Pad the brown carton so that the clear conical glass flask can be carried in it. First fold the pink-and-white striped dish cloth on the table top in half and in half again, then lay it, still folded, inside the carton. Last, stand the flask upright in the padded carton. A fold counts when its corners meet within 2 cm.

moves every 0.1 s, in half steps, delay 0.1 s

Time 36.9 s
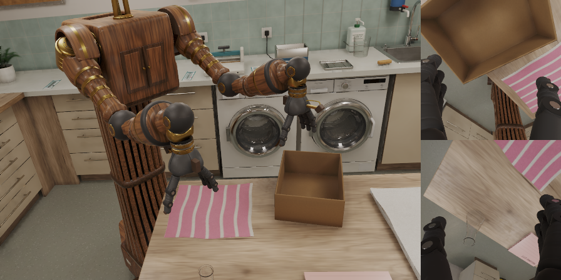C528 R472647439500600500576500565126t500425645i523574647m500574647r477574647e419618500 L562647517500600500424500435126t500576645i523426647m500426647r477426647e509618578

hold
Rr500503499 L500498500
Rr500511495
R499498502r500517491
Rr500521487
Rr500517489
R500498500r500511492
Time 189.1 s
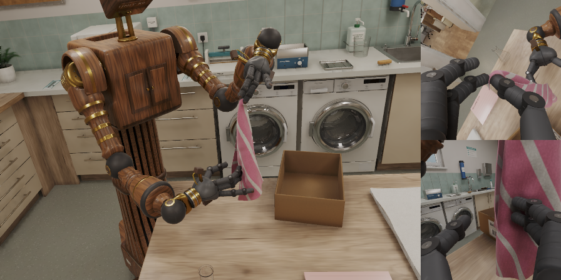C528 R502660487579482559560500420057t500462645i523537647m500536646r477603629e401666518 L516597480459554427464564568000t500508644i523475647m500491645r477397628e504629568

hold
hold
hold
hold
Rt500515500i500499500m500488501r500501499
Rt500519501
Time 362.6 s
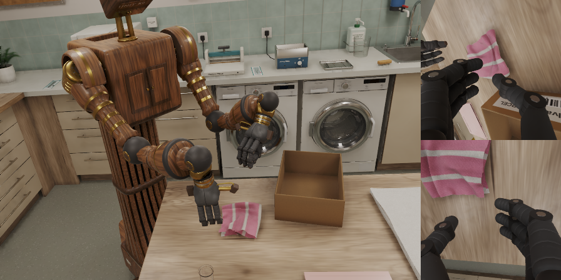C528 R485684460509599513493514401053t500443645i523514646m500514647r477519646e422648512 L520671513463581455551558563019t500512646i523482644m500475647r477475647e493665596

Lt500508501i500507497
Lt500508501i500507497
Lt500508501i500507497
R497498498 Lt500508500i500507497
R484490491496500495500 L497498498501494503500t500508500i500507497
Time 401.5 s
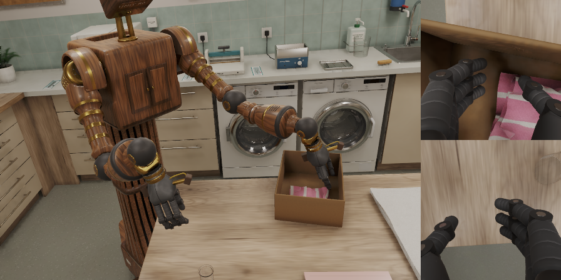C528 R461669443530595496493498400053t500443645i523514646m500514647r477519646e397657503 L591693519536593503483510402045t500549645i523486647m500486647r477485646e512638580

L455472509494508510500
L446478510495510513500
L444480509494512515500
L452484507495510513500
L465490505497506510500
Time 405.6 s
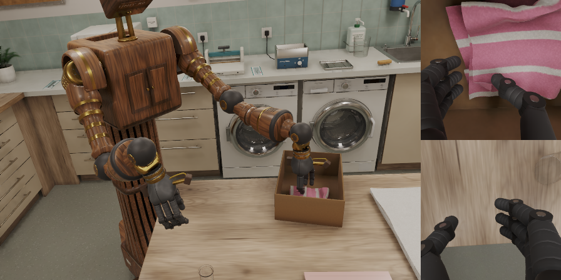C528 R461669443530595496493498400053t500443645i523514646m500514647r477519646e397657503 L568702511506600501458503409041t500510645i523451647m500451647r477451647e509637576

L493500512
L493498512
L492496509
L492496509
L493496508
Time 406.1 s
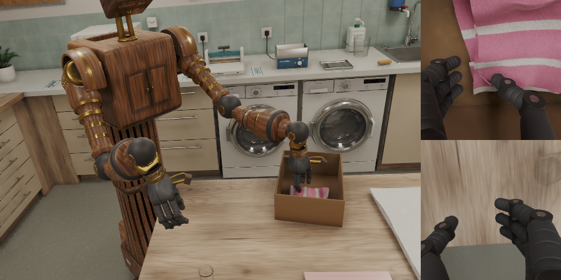C528 R461669443530595496493498400053t500443645i523514646m500514647r477519646e397657503 L566701513506600501458503409041t500510645i523451647m500451647r477451647e507643579

hold
L499498502
hold
hold
L497500505
L494500506
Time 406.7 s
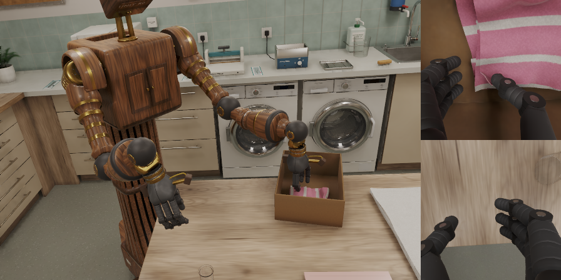C528 R461669443530595496493498400053t500443645i523514646m500514647r477519646e397657503 L565701514506600501458503409041t500510645i523451647m500451647r477451647e506644579

L495500504
hold
hold
Lm500508500
hold
hold
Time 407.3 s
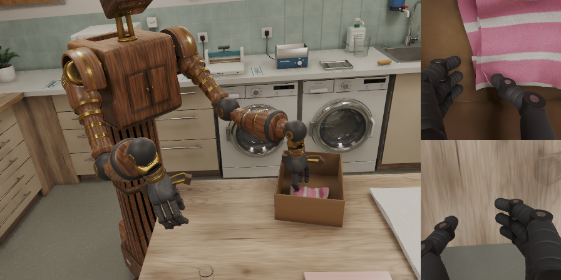C528 R461669443530595496493498400053t500443645i523514646m500514647r477519646e397657503 L564701515506600501458503409036t500510645i523451647m500456647r477451647e506645580

Lm500506501
Lm500505501
Lm500505501
Lm500506500
Lm500506500
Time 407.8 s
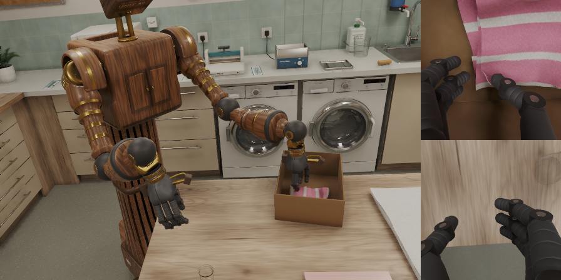C528 R461669443530595496493498400053t500443645i523514646m500514647r477519646e397657503 L564701515506600501458503409028t500510645i523451647m500464648r477451647e506645580

Lm500506500
Lm500506500
Lm500506500
Lm500506500
L499498502501500498500m500506500
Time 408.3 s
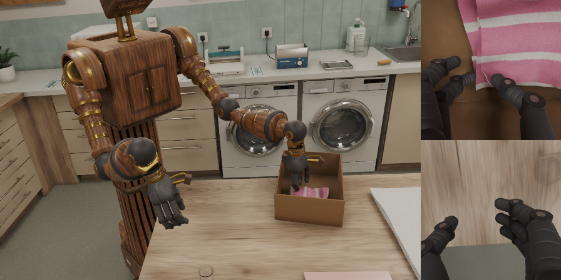C528 R461669443530595496493498400053t500443645i523514646m500514647r477519646e397657503 L564701515506600501458503409019t500510645i523451647m500472648r477451647e506645580

L499498502504500498500m500506500
L498496499509500496500m500506500
L498496499509500496500m500506499
L498496499506500497500m500506499
Lm500506499
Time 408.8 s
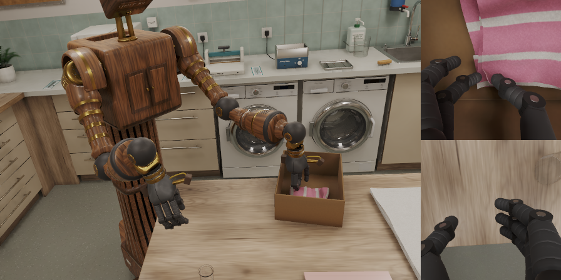C528 R461669443530595496493498400053t500443645i523514646m500514647r477519646e397657503 L564701515509599507458510410011t500510645i523451647m500481647r477451647e505643578

hold
hold
Lt500498499m500504500
Lm500508497
hold
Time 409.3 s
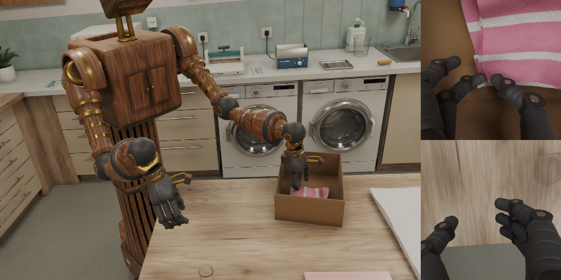C528 R461669443530595496493498400053t500443645i523514646m500514647r477519646e397657503 L564700515509599507458510410003t500509645i523451647m500488646r477451647e505643577

Lm500508497
Lm500507497
Lm500507497
Lm500507497
Lm500507497
Lm500507496
Lm500506497
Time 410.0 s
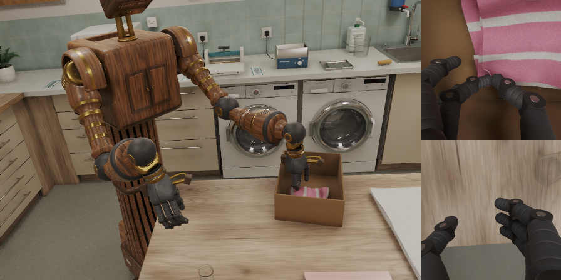C528 R461669443530595496493498400053t500443645i523514646m500514647r477519646e397657503 L564700515509599507458510410000t500510645i523451647m500496642r477451647e505643577

hold
Lm500506496
hold
L499500506499500502500
L497500512499500506500m500506497
L497500517498500508500
L497498517498500508500
L498500515498500508500
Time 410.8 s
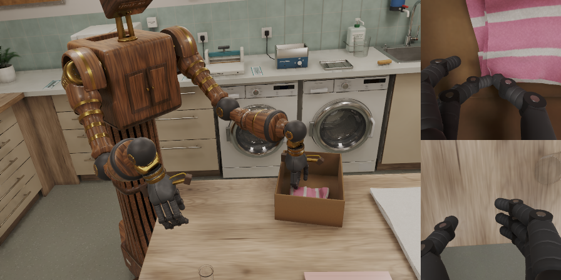C528 R461669443530595496493498400053t500443645i523514646m500514647r477519646e397657503 L564701518504600506457507410000t500510645i523451647m500496642r477451647e506645580

L496502514498502508500
L496502514498502508500
L496502514498502508500
L496502514498504511500
L496502514499504509500
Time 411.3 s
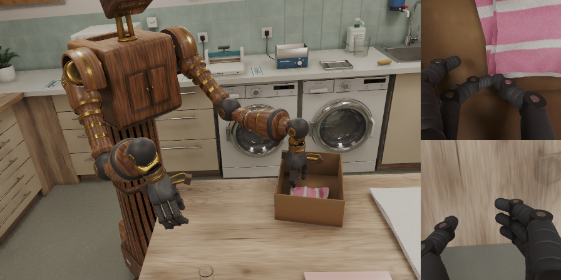C528 R461669443530595496493498400053t500443645i523514646m500514647r477519646e397657503 L563701522496600504455501411000t500510645i523451647m500496642r477451647e508647583

L498500508500502504500
L499500502
L500500500
hold
hold
hold
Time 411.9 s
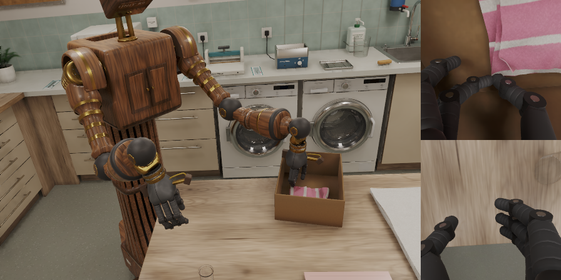C528 R461669443530595496493498400053t500443645i523514646m500514647r477519646e397657503 L562702523494600504454500411000t500510645i523451647m500496642r477451647e508647584

Lt500505499m500493503
hold
Lt500506499m500493503
Lt500507500m500494502
Lt500508501m500494501
Lt500507501m500494501
